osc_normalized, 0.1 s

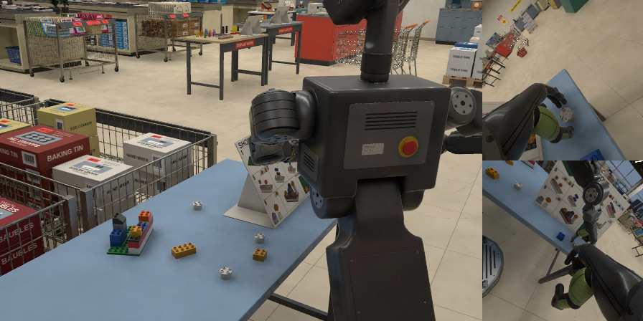R 311 -277 101, 0 0 -100, 71 71 0, 26, tips 16 18 106, 16 76 108, 6 43 74, -10 40 67, -21 39 60. L 512 -175 25, 0 0 -100, -68 74 0, 47, tips 15 -16 125, 24 -78 125, 7 -78 125, -10 -40 66, -22 -39 59. Base. Camera -951 547 748, 91 -23 -35, -24 -97 2

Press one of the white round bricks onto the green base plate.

[0.000, 0.000, 0.000, 0.000, 0.000, 0.000, 0.44, 0.000, 0.000, 0.000, 0.000, 0.000, 0.000, 0.000, 0.000, 0.000, 0.000, 0.000, 0.000, 0.000, 0.000, 0.000, -0.001, -0.003, -0.003, 0.000, 0.000, 0.000, 0.02, 0.000, 0.000, 0.000, 0.000, 0.000, 0.000, 0.000, 0.000, 0.000, 0.000, 0.000, 0.000, 0.000, 0.000, 0.000, 0.000, 0.000, 0.000]
